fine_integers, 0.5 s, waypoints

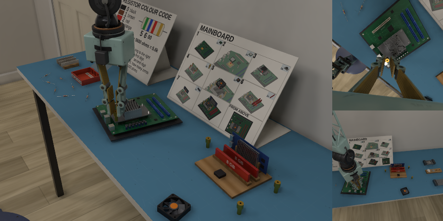R 516 -286 88, 0 0 -100, 55 -84 0, 19. Camera 75 -1125 632, 52 68 -51, 79 -61 0
51575,-28608,8819,30113,8928,20,1928

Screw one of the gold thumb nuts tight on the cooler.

51516,-28489,9120,30127,8948,27,1927
